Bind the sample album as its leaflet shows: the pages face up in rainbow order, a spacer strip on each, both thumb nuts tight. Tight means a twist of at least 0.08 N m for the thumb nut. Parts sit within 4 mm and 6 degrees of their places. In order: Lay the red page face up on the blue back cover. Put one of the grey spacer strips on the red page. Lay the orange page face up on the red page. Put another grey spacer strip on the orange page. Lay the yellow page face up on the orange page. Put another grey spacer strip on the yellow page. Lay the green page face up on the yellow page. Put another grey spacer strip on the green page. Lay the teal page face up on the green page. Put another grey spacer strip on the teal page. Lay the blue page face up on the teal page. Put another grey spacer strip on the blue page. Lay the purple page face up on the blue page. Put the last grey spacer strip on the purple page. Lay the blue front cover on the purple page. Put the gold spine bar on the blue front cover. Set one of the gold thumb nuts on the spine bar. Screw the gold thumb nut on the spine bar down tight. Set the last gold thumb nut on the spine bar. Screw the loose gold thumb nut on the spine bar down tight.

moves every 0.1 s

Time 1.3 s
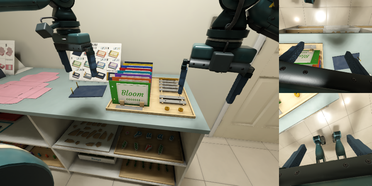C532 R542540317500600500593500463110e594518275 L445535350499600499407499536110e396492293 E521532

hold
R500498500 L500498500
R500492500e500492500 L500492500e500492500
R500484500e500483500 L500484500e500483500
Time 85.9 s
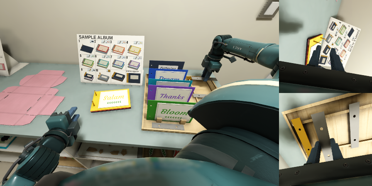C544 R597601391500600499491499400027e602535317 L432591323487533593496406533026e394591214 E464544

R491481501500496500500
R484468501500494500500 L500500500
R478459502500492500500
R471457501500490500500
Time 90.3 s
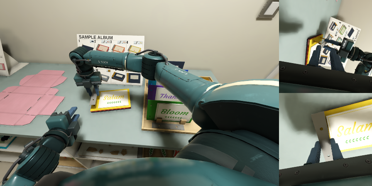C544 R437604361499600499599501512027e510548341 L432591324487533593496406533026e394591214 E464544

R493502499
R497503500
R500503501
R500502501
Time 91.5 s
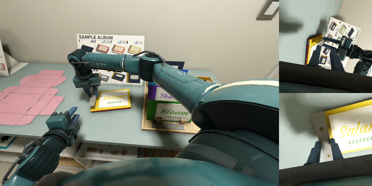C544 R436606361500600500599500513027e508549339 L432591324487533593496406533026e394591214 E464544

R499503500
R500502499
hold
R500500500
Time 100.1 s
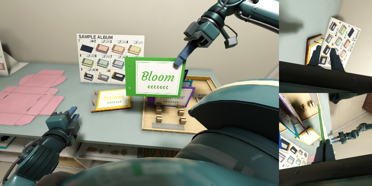C544 R528547339441576474493463407003e611522300 L432591323487534593496406533026e395592214 E464544

Le528523491
Le530523492
Le532522493
Le534521494
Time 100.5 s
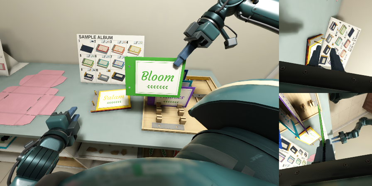C544 R528547339441576474493464407003e611522300 L432591324488534593496406533026e407602210 E464544

R498500501499500500500 L501499500e534518495
R485505510492500501500 L503497503505500500500e525512495
R470510520485500501500 L505493507509502500500e514506495
R463513525481499501500 L506490511514503500500e510505495
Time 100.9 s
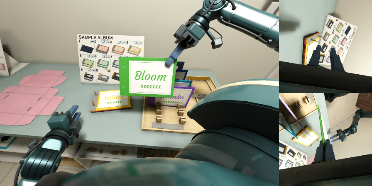C544 R522549343440573466493454412003e606527311 L433590325489528595496404527026e417607208 E464544

R464512525482500502500 L509487512517504501500
R465511525482500502500 L511486511518504501500
R466512526482500501500e455533538 L510485511519504501500
R464512526481500501500e453525533 L510487511519505500500
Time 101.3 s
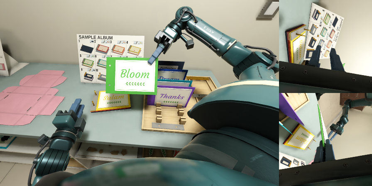C544 R506555355439558445495429430003e589545330 L437584330495499600498400499026e423609207 E464544

R464511526481500501500e451521528 L510487510518505501500
R465510526482500502500 L510487510518504501500
R467510526482500502500 L510486510518504501500
R472508523484500501500 L510489508516504500500
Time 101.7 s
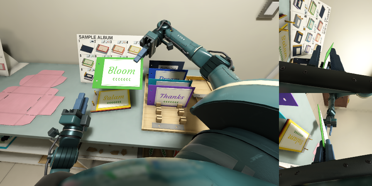C544 R492559366439539431497412452003e567552341 L442578334501473596499404473026e434612209 E464544

R476506518487500501500 L508491506513503500500
R484504512492500501500 L505494504509502500500
R491503507496500501500 L503496503505501501500
R496501504498500500500
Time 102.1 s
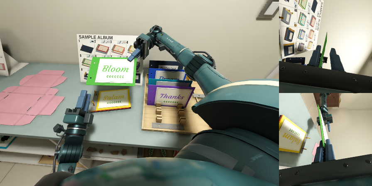C544 R486560370439531427498408462003e553553345 L444576336504463593498407463026e441612212 E464544

R498501502 L501498500501501500500
hold
hold
hold
R500499500499501501500
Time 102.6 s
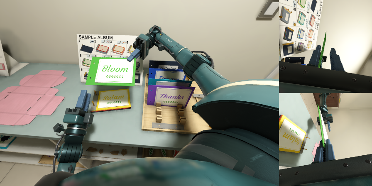C544 R485561371439531427498407462003e552553345 L444576336505462592498407462026e441612212 E464544

hold
R500500500500500500500
hold
L500500501500500500494e499500501
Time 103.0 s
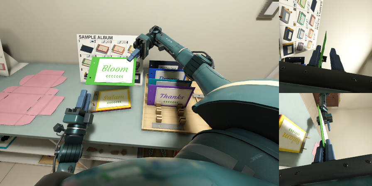C544 R485560371438531427498407463003e552553345 L444576336505462592498407462026e441612212 E464544

L501497509501499500500e500499509
L502494518e502497519
L502494516e502497516
L500497507500500499500e499499507
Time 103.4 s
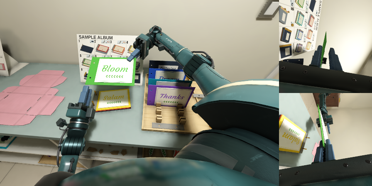C544 R485561371438531427498407463003e552553345 L444574341504461592498408461020e441612218 E464544

L500500500500500499495e497500501
L501499505
L502495513
L502494516
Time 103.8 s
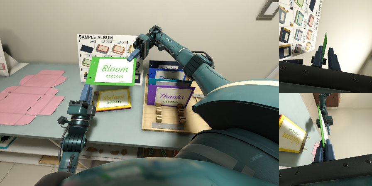C544 R485560371438531427498407463003e552553345 L445573344503461592497408461015e441611221 E464544

L501496511
L500498506
L500499504501500499503
hold
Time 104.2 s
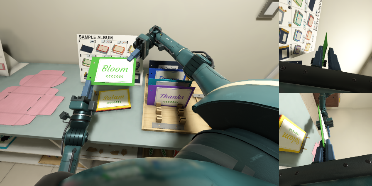C544 R485560371438531427498407463003e552553345 L445572348503461592497408461018e441610225 E464544

L500500501500500500494
L500500500500500500482
hold
hold
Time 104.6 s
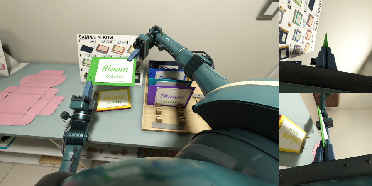C544 R485560371438531427498407462003e552553345 L445572348503460592496408460002e442610225 E464544

L500500500
R500499500499500501515
R500500500500500500500
R500500500500500500500
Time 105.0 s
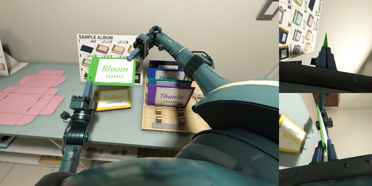C544 R485560371438531427498407463015e552553345 L445572348503461592496408461001e442610225 E464544

hold
R500500500500500500506
R508499502
R520497506500500500506
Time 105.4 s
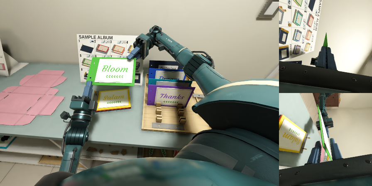C544 R486560371439531427498407462024e553553345 L445572348503461592496408461001e442610225 E464544

R533497510502501500500
R540500511506501498500e523485498
R533501509507501498500e522483498 Le497500500
R516500504
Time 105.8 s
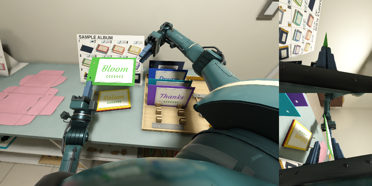C544 R499560374438536430496409458030e560548344 L445572348503460592496408461001e441610225 E464544

Le494499500
Le492499500
R500500500
Le493499500
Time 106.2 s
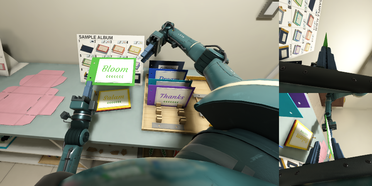C544 R501560375438537431496410456030e561547344 L445572348503461592496408461001e439610225 E464544

R500500500 Le491498500
Le491498500
Le491499500
Le489498501
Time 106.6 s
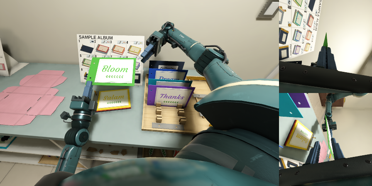C544 R501560375438537431496410456030e561547344 L445572348503460592496408461001e435609225 E464544

Le487498501
Le485496501
Le482495502
Le478493503
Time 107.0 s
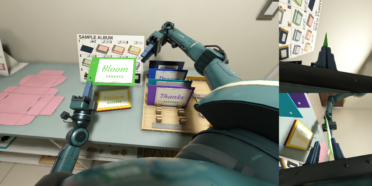C544 R501560375438537431496410456030e561547344 L445572348503460592496408460001e429608225 E464544

L500500500e474491504
Le470487506
Le466483509
R502501500501500499500 L499501500499499500500e468482509
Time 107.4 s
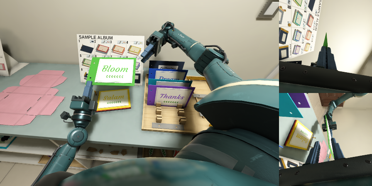C544 R501560375438537431496410456030e561547344 L445572348503460592496408460001e417603228 E464544

R514504503507501497500 L498507500495498501500e483491502
R527507506514502496500 L497512499491497501500e495499496
R535509507517502495500 L497517498488496501500e481488501
R536510506518502494500 L495520498485495501500e456463516
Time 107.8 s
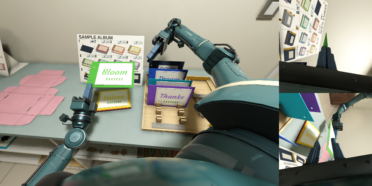C544 R510563377439551439490419442030e569545342 L444576347500471596499404471001e409599229 E464544

R537510505517501493500 L492525498482494502500e448446526
R539509503517500493500 L490528497481493502500e459444529
R541508502516499492500 L491529497482493502500e474451527
R542507502516498491500 L491529496483493502500e486460524
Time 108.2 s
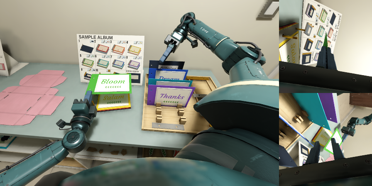C544 R527567378445570455482437424030e582542335 L441587346491496599504400496001e392577240 E464544

R542507501516497491500 L493529497487495501500e494474517
R543507499515497490500 L496527498492497501500e500487511
R546506496515496489500 L499521499e502495507
R548505495514496489500 L501513500e502497505
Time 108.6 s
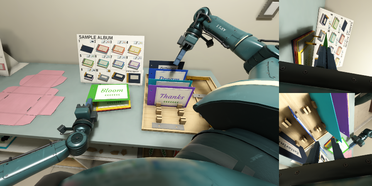C544 R545570378458586470478459411030e594538326 L439598345485509599506401510001e391570245 E464544

R548505492513495489500 L501508500e501499503
R547504491513494488500 L500504500
R547502489512493488500
R547501488511493487500 L500500500
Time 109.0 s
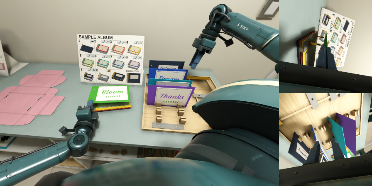C544 R566571375476596485481480404030e604532314 L439600345485509599506401510001e392569246 E464544

R548503486510493487500
R548507485509493487503
R544518486508493489500
R538531489506494491505
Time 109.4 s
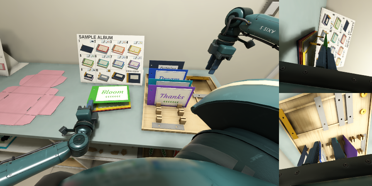C544 R585575369494600497489496401033e611525300 L439600345485509599506401510001e392569246 E464544

R526542493503497494500e506496483
R516546496501499497503e503502493
R509542497
R508534498
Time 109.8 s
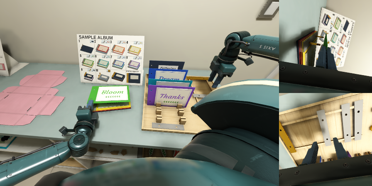C544 R594593366500600500492500400041e613525295 L439601345485509599506401510001e392569246 E464544

R505523499
R503514500
R501507500
R501504499
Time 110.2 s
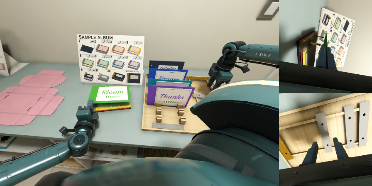C544 R595600366500600500492500400041e613525296 L439601345485509599506401510001e392570246 E464544

hold
R500500500
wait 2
L500501500500500499500
L500503500
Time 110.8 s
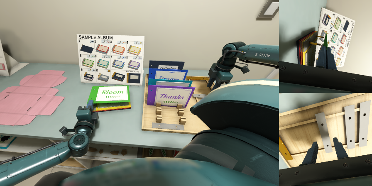C544 R595601366500600500492500400041e613525296 L439601345485509599506401510001e392570246 E464544

L500503500
L501503500
L500502500
L499502499
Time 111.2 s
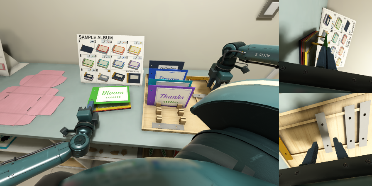C544 R595601366500600500492500400041e613525296 L439602345485509599505401510001e392570246 E464544

L500502499
hold
L501502501
L501502501
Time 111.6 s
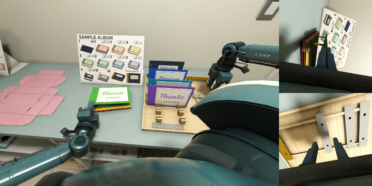C544 R595601366500600500492500400041e613525296 L439603345485509598505401510001e393571246 E464544

L500503501
R500502500 L500503501
R500512500 L500503500
R500523501 L500502499
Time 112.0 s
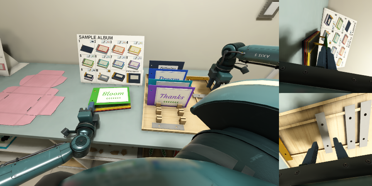C544 R595602366500600500492500400041e613525297 L439604346485509599505401510001e393571246 E464544

R500528502 L500501499
R499526502 L501501500
R499519501
R500512500 L500502501
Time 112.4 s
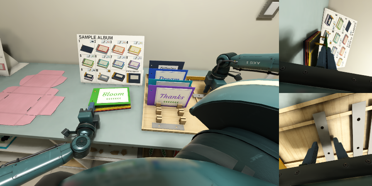C544 R595613367500600499492499400041e611527301 L439604345485509598505401510001e393572246 E464544

R500506500 L500502501
R499503499 L500503500
L500502500
R500500500
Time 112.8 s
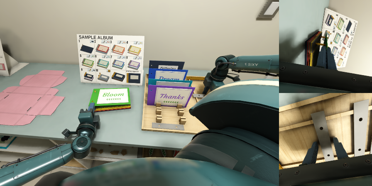C544 R595615366500600500492500400041e611527301 L439606345485509598505401510001e394572246 E464544

hold
R500500500500501500478
hold
hold
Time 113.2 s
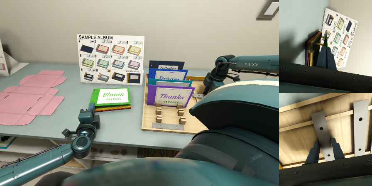C544 R595615366500600500491500400028e611527301 L439606345485509598505401510001e394572246 E464544

hold
hold
hold
R500493500
R500480500500500500490
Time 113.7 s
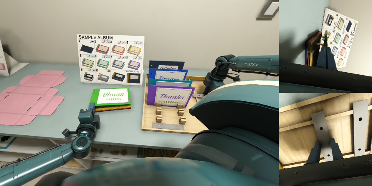C544 R595614366500600500491500400027e611527301 L439605345485509598505401510001e393572246 E464544

R500471500e504498490
R500470500
R501478500
R500489500
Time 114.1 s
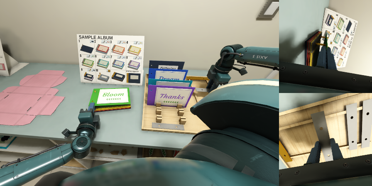C544 R595602366500600500491500400027e612526297 L439605345485509599505401510001e393572246 E464544

hold
hold
hold
R494488500500497500500 L500500500501500499514
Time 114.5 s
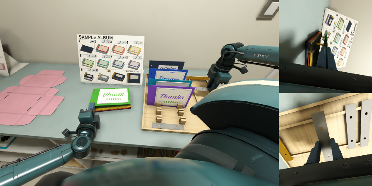C544 R595601366500600499491499400027e612526297 L439605345485509599505401510003e393572246 E464544

R487473501500495500500 L500500500501500499520
R480460502500493500500 L500500500500500500500
R475456501500491500500 L500500500500500500515
R468457500500488501500
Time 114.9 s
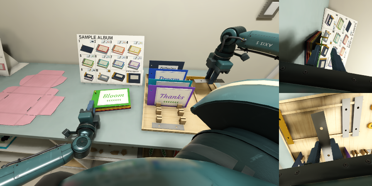C544 R586585367500600500503500400027e612525297 L439605346485509599505401509031e394572246 E464544

R462461500500486501500e495509515
R454470501500484500500
R450479501500482500500 L500500498
R448488499499481500500 L501499490
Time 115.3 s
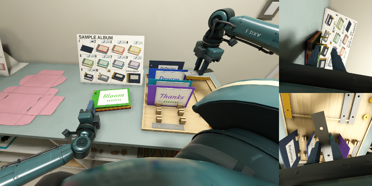C544 R567573367500600500527500404027e609529305 L439605345485508599505401509031e394572245 E464544

R448495497499481500500 L503498480
R448500497500481500500 L503496471
R448502498500481500500 L499492466500500500496
R448502497500481501500 L490479467
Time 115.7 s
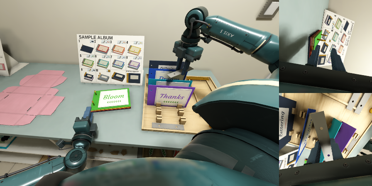C544 R545573367500600499553499415027e601534318 L439603332486509599504401510027e389572239 E464544

R448502497500481501500 L481467472500500500496e474473479
R447501496500481500500 L480465479e476464487
R446500497500481500500 L484473486e482466492
R447500497500481500500 L491485493e491480496
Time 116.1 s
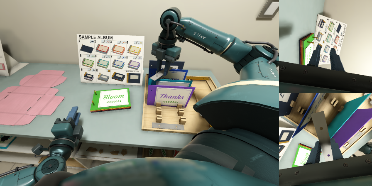C544 R522573366500600499574500433027e587540332 L432590324486509599505401510026e380560233 E464544

R448500497501481501500
R448500496501482501500e460501522
R447500496500482500500e460491520
R447501496500481500500e457488518
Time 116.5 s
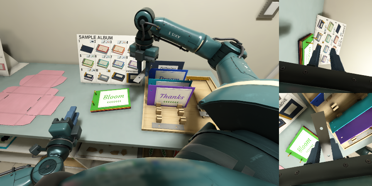C544 R500573364500600500589500455027e570540342 L432590324486509599505401510026e379558232 E464544

R448503497500481501500e459489514
R449509498500482501500e459495511
R449515498501483501500e455500509
R449521497501484500500
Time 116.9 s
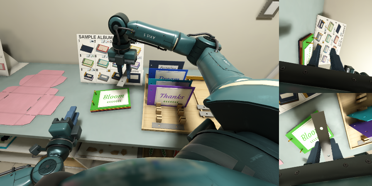C544 R478577363500600500598500480027e552538347 L432589324486509599505401510026e379558232 E464544

R449523497500486501500
R452529497500487501500
R454532498500488501500
R456534498501489500500
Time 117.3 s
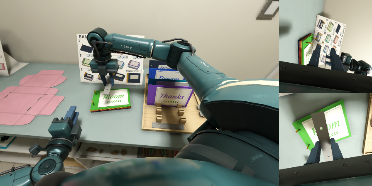C544 R458589362500600500600500499027e533542347 L432589324485509599505401510026e379558232 E464544

R457534498501490500500
R463531498500491501500
R471526499500493501500
R481518499500496501500
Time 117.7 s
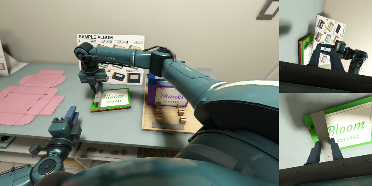C544 R443601362500600500599500511027e517547343 L432589324485509599505401510026e379558232 E464544

R489511499500498500500
R495505500500499500500
R498503500
hold
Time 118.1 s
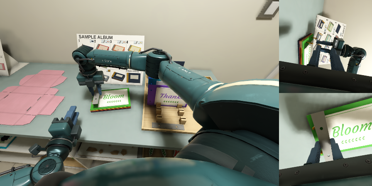C544 R441603362500600500599500512027e514548342 L432589324486509599505401509026e379558232 E464544

hold
hold
R494501499501499500500
R488501499
R486501498
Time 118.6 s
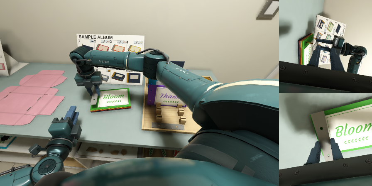C544 R438604361500600500599500513027e511548341 L432589324486509599505401509026e379558232 E464544

R489501499
R493502499
R498503500
R500504500
